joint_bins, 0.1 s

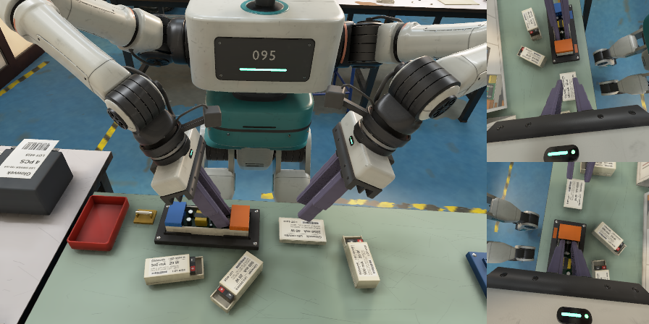R joints -47 144 48 112 -44 47 -40, 422 -75 860, 2 43 -90, 100 -4 0, 15. L joints 118 42 -106 105 -55 67 -35, 429 74 901, -2 -42 -91, -100 4 0, 24. Torso joints 204. Base. Camera 797 -36 1341, -73 0 -68, -2 100 2

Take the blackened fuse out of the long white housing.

128 128 128 128 128 128 128 1 128 128 128 128 128 128 128 48 128 128 128 128
